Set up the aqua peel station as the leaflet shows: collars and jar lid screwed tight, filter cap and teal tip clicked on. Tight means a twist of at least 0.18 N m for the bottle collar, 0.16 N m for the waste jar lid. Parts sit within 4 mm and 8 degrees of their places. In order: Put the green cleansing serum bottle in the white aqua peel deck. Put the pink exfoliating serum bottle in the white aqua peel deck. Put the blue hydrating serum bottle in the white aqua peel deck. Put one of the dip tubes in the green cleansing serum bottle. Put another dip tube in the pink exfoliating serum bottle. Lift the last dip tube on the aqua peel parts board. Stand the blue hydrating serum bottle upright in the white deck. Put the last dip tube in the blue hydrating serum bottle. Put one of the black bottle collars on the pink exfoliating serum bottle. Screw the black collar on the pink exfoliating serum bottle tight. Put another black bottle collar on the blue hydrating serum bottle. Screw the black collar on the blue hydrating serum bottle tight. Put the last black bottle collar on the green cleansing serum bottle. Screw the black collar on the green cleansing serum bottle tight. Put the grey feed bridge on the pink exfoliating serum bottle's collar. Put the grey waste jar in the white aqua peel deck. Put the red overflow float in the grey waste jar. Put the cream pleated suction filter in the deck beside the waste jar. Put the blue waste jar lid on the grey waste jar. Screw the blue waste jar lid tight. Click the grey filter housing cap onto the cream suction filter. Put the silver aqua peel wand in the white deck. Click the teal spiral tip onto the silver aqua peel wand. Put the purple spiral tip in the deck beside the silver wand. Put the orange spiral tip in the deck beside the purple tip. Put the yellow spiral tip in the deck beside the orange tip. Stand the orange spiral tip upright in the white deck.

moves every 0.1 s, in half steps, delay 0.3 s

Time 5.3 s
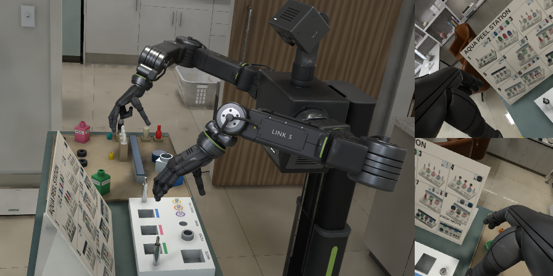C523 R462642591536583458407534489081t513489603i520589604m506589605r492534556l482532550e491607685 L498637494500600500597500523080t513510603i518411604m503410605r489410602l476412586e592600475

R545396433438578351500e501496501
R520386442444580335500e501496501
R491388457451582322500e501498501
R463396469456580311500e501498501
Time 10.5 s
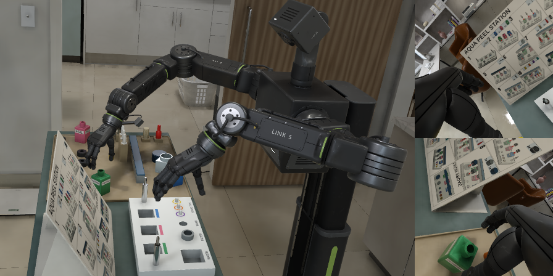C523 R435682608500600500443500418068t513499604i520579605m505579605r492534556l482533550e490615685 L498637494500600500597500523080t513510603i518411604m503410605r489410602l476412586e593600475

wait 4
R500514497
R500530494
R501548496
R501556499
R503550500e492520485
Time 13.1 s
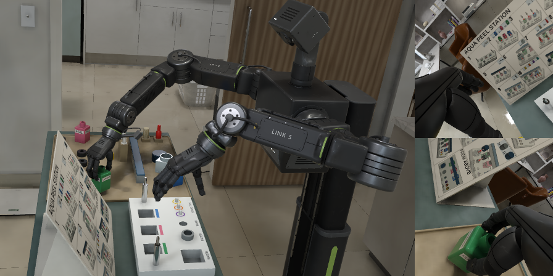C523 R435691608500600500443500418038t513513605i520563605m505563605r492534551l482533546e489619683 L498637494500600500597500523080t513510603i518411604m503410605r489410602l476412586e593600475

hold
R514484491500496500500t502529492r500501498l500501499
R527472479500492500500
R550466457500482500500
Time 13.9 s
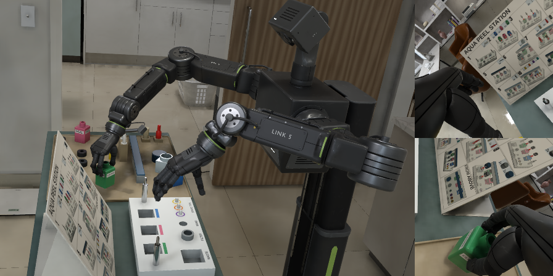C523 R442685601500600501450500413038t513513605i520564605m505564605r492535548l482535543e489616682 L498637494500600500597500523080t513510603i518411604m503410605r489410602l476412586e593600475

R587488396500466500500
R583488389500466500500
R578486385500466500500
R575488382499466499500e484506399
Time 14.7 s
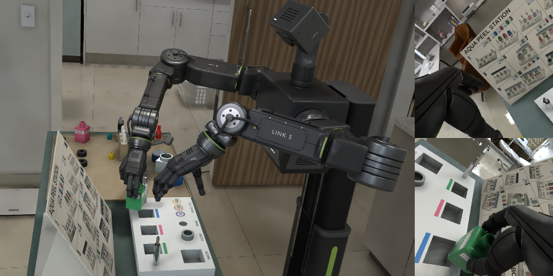C523 R470681562500600501489501401038t513513605i519564605m505564605r491536547l481535542e482614655 L498637494500600500597500523080t513510603i518411604m503410605r489410602l476412586e592600475

R550498380497468500500t502529492m500486496e517536383
R542506389497470500500t502530491i499484496
R534514404499474501500
R518522435499482501500e528562431
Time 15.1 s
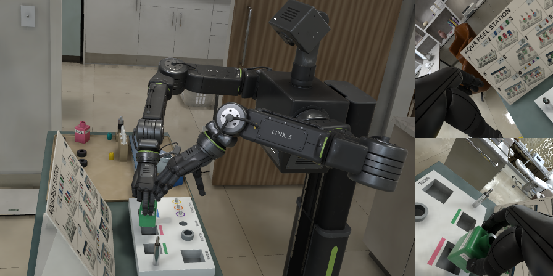C523 R480680541500600501509501400038t513513605i519564605m505564605r491536547l481535542e484618636 L498637494500600500597500523080t513510603i518411604m503410605r489410602l476412586e592600475

R508526467499490501500t502530492i499484497e519558461
R500522492
Rt502529492i499485497
Rt502526493i498486497m500487496
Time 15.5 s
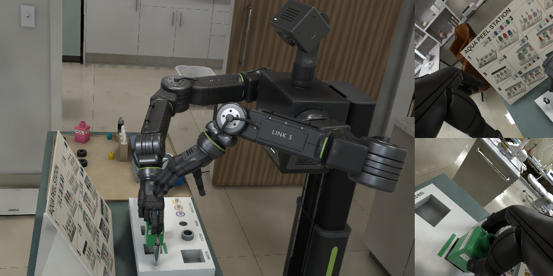C523 R485684527500600501522501402038t512513604i520563605m505564605r491536547l481535542e488628622 L498637494500600500597500523080t513510603i518411604m503410605r489410602l476412586e592600475

R501498501t502524494i498487497m500488496
Rt502523495i499488497m499489497
Rt502522495m499489497
R503498503500502500500t502524495
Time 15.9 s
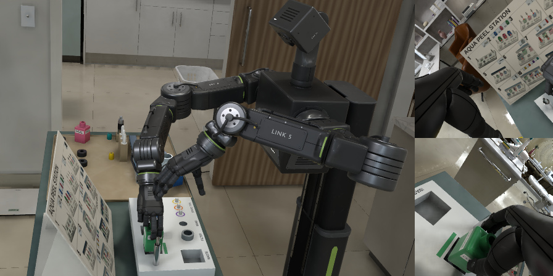C523 R484685527500600500522500402038t512513604i520563605m506564605r491536547l481535542e488630622 L498637494500600500597500523080t513510603i518411604m503410605r489410602l476412586e592600475

R506500503499504501500t503527493i498487497m500487496e501512501
R506502503499504501500t503530492i498485497m500486496e501516501
R506504503t504531491e503520500
R503508503500502500500i499484496
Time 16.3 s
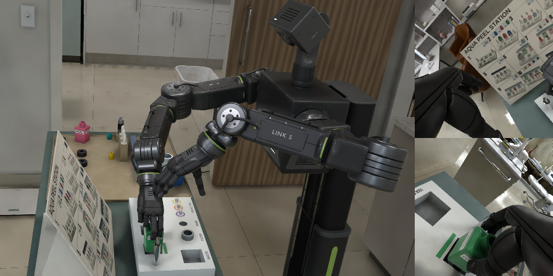C523 R484686527500600500521500402038t512512604i520563605m506564605r491536547l481535542e489630622 L498637494500600500597500523080t513510603i518411604m503410605r489410602l476412586e592600475

R500510503m499485495
R500514503
R503518503e506522497
R504524501e508530494
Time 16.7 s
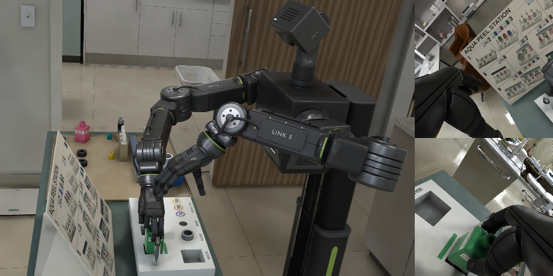C523 R485687527500600500520500402038t513513604i520563605m506564605r491536547l481535542e489633622 L498637494500600500597500523080t513510603i518411604m503410605r489410602l476412586e592600475

R504526501t503529492i498485497m499487496e510532495
R501524501
R501518501t503528493i498486497
R501510501t503527493
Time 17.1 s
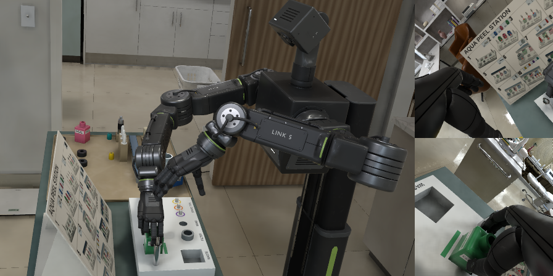C523 R485691527500600500520500402038t512512604i520563605m506563605r491536547l481535542e490637622 L498637494500600500597500523080t513510603i518411604m503410605r489410602l476412586e592600475

Ri499487497m500488497
Rt503526494
hold
hold
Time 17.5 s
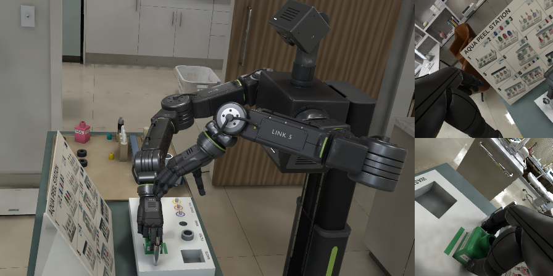C523 R484694527499600500520500402038t512512604i520563605m506563605r491536547l481535542e490639622 L498637494500600500597500523080t513510603i518411604m503410605r489410602l476412586e592600475

R503498503t502514498i499494499m499494499
R504496501t500501500i500501500m499500500
Rt500499500m500501500
R504494501t500499500i500502500m501502500
R503480503t500499500i500502500m501502500
R504462504i500502500m500502500
R503444503t501495500i500507500m500507500r500500501l500500501
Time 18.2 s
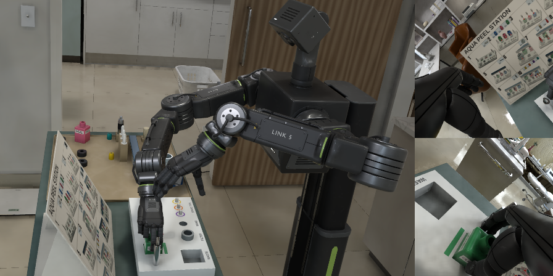C523 R485693527499600500520500402043t512509605i520564605m506564606r491536547l481535542e490639622 L498637494500600500597500523080t513510603i518411604m503410605r489410602l476412586e592600475

R499436507500502500500t501490499i500512500m499512499r500498505l501498504
R489442527500510500500t500491500i500512500m499512500r500499504l500499503
R474454555500520500500r500499506l501499505
R460470588500530500500e469470588
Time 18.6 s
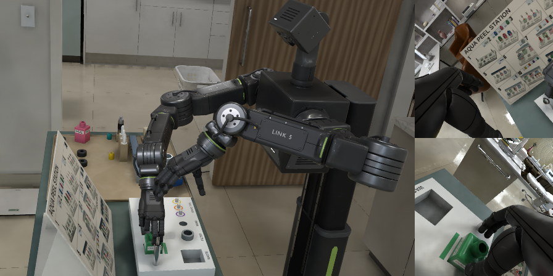C523 R485685527499600500520500402055t513504604i520572605m506572606r491535548l482534544e489635623 L498637494500600500597500523080t513510603i518411604m503410605r489410602l476412586e592600475

R450480608500536500500r500499504l501499503e471472609
R443488619500540497500t500501500r500500502e478478616
R442492620500542497500l500500501e487482612
R439492620501542499500
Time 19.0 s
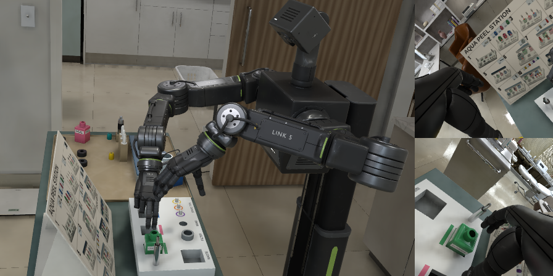C523 R479679539499600500504500400068t512498605i520579605m505579606r491534554l482533549e484629637 L498637494500600500597500523080t513510603i518411604m503410605r489410602l476412586e592600475

R438490622501540499500
R436490623501540499500
R438492625500540500500
R439496626501540501500e522488601
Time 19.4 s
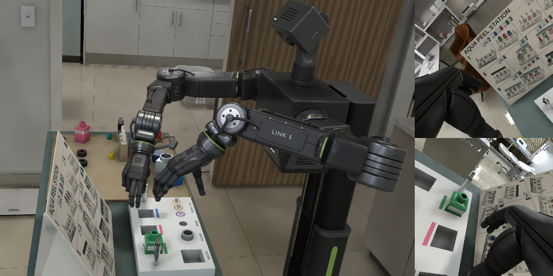C523 R468678560500600499479499402067t512499605i520579605m505579606r491534555l482533550e482627657 L498637494500600500597500523080t513510603i518411604m503410605r489410602l476412586e593600475

R442498626503540500500e525486594
R443500624501540499500
R442504623501542499500
R443504621500542500500
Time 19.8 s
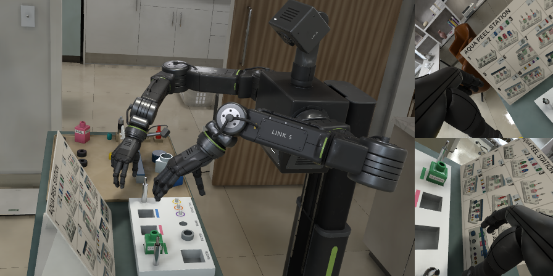C523 R457677581499600500456499410067t512499605i520579605m505579606r491534555l482533550e486625675 L498637494500600500597500523080t513510603i518411604m503410605r489410602l476412586e593600475

R445504623501540501500
R446500621501540501500e537496563
R445498620501540499500e535488556
R444496617501540499500
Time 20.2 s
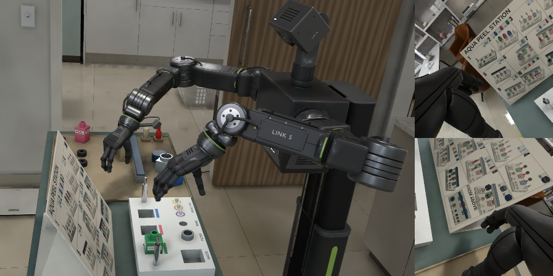C523 R447677603500600499435500424067t512499605i520579605m505579606r491534555l482533550e492625689 L498637494500600500597500523080t513510603i518411604m503410605r489410602l476412586e593600475

R443496616500540500500
R443496616501540501500
R443498619501540501500
R445498620501540501500
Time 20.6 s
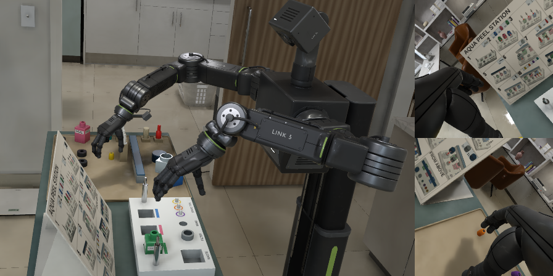C523 R437677623500600500419500442067t512499605i520579605m505579606r491534555l482533550e498624698 L498637494500600500597500523080t513510603i518411604m503410605r489410602l476412586e592600475

R446500621500540500500
R446500621500540500500e516494518
R445500620501540501500
R445498623501540501500
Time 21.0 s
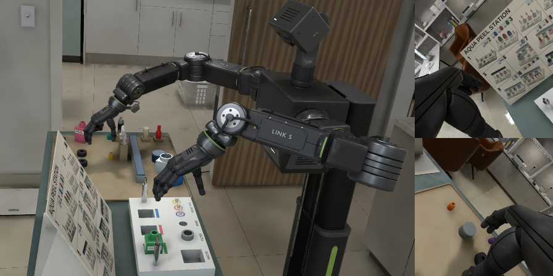C523 R426677644500600500407500464067t512499605i520579605m505579606r491534555l482533550e503624704 L498637494500600500597500523080t513510603i518411604m503410605r489410602l476412586e592600475

R445498626501542501500
R445500626501542501500
R442504623501542501500
R440508622501540501500
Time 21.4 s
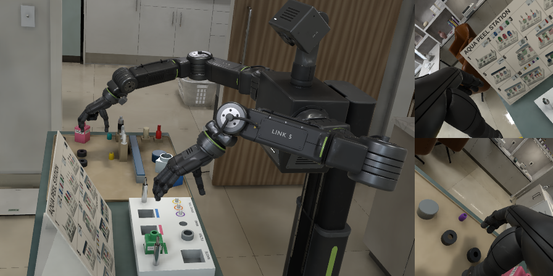C523 R416677666501600499401501487067t512499605i520579605m505579606r491534555l482533550e505623706 L498637494500600500597500523080t513510603i518411604m503410605r489410602l476412586e592600475

R440510619501540501500e469506463
R444512609501538501500e460506452
R452516591501534501500
R467522562503524503500
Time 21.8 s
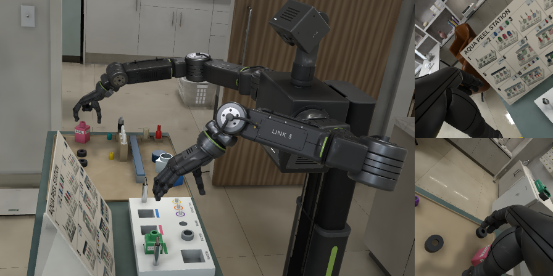C523 R406678688501600499401501512067t512499605i520579605m505579606r491534555l482533550e502625702 L498637494500600500597500523080t513510603i518411604m503410605r489410602l476412586e592600475

R483524536503514503500
R494518516
hold
hold
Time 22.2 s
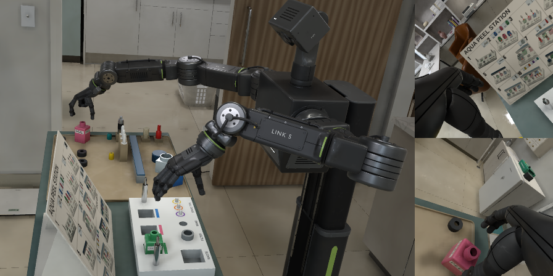C523 R399682701501600499404501528067t512499605i520579605m505579606r491534555l482533550e496627695 L498637494500600500597500523080t513510603i518411604m503410605r489410602l476412586e592600475

hold
hold
hold
R503500497
hold
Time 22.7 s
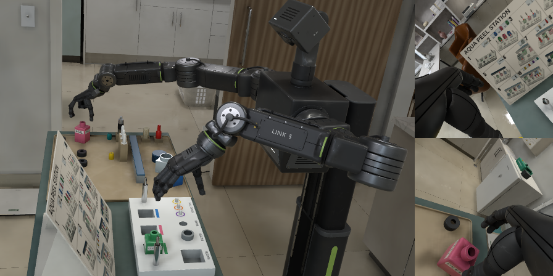C523 R398683701500600500404500529067t512499605i520579605m505579606r491534555l482533550e495628694 L498637494500600500597500523080t513510603i518411604m503410605r489410602l476412586e592600475

hold
R504498498
hold
hold
hold
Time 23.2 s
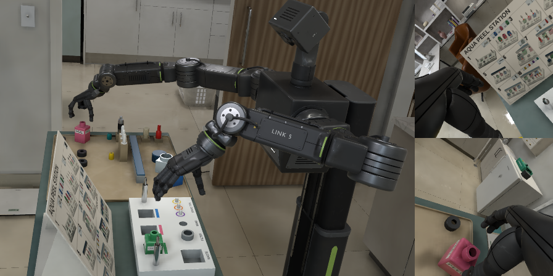C523 R398684701500600500404500529067t512499605i520579605m505579606r491534555l482533550e495628694 L498637494500600500597500523080t513510603i518411604m503410605r489410602l476412586e592600475

R510508501
R514520502500502500500
R514536502
R510546501
R506544497
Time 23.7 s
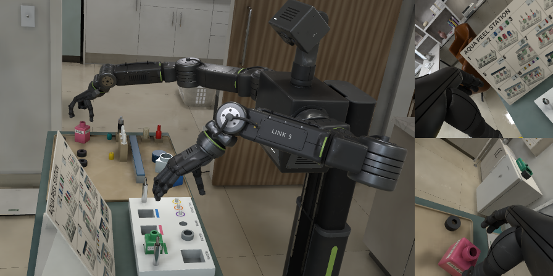C523 R399684701500600500404500529067t512499605i520579605m505579606r491534555l482533550e496628695 L498637494500600500597500523080t513510603i518411604m503410605r489410602l476412586e592600475

R504536498t500502500i500497500m500498500
R503522497t500508500i500491500m500492500
Rt500511500i500488500m500489500
R501502499t500511500i500488500m500488500
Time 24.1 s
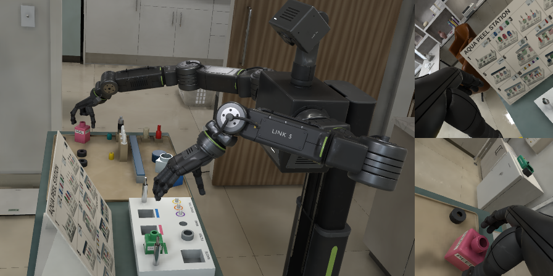C523 R400692701500600500404500530067t512499605i520579605m505579606r491534555l482533550e496632694 L498637494500600500597500523080t513510603i518411604m503410605r489410602l476412586e592600475

Rt500510500i500494500m500489500
Rt500504500i500503500m500494500
Ri499497500m500497499
Rt501514498i499491499m500492497r500500498l500500499
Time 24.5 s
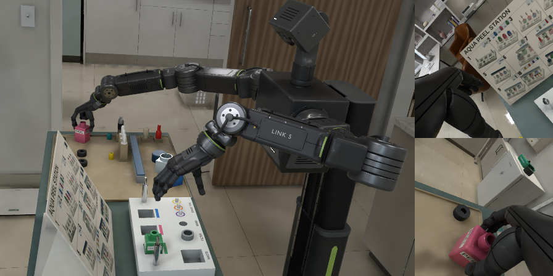C523 R400694701500600500404500530043t512511605i520566605m505567606r491534555l482533550e496632693 L498637494500600500597500523080t513510603i518411604m503410605r489410602l476412586e592600475

R503496500t502526494i499485498m500487496l501500498
R503488500t503529492i499486497m500486495r500500498
R504478501t503531491i499484496m499483495r500500498l501500498
R503468503i498483496m499483495r500500498l501500498
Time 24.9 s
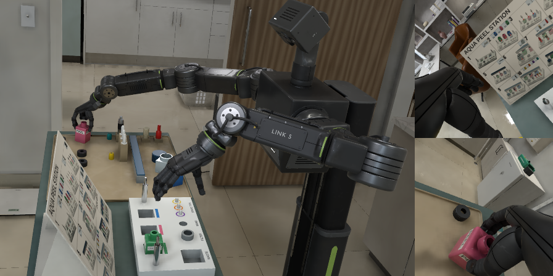C523 R400694701500600500404500530040t512512605i520565605m505565605r491534554l482533549e496632693 L498637494500600500597500523080t513510603i518411604m503410605r489410602l476412586e592600475

R504466504r500500498
R504474501r500500498l500500498
hold
R503494500t502530491r500500498l500500498
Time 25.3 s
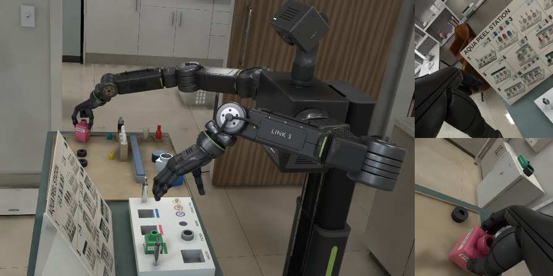C523 R400691701500600500405500530038t513513605i520564605m505564605r491534552l483533547e496631695 L498637494500600500597500523080t513510603i518411604m503410605r489410602l476412586e593600475

hold
Rt502529492i499485497m500485495r500501498l500501499
R503496497
R508494483500498500500
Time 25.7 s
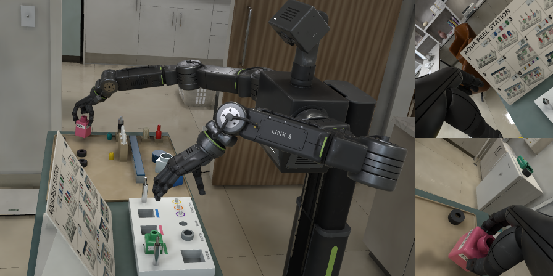C523 R400689701500600500404500530038t513513605i519564605m505564605r492534549l482533544e497630695 L498637494500600500597500523080t513510603i518411604m503410605r489410602l476412586e592600475

R514492461500496500500
R524488432499494499500t501528492r500501499l500501499
R534486409499492499500e514478521
R540484393499490499500r500501499
R546486385499488499500
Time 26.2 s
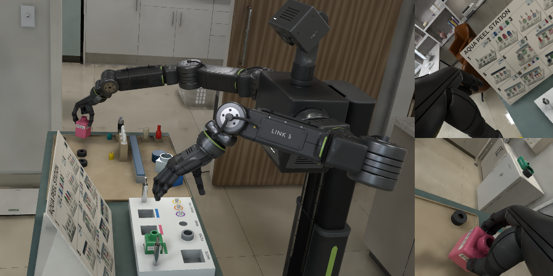C523 R401688697500600500404500528038t513513605i519564605m505564605r492535548l482534544e498629697 L498637494500600500597500523080t513510603i518411604m503410605r489410602l476412586e592600475

R551486382499488499500t502529492
R555488380500488497500
R557486379500488497500
R558486377500488497500e488492486
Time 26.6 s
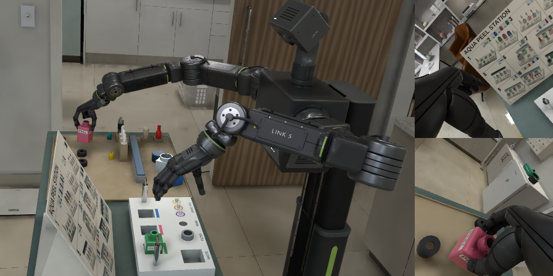C523 R408686679501600500403501522038t512513605i520564605m505564605r492536547l482535543e500626700 L498637494500600500597500523080t513510603i518411604m503410605r489410602l476412586e592600475

R555488377499488499500e483494480
R555490380499488499500e477498471
R557490381499488499500e476500467
R559490386499488499500e476498467
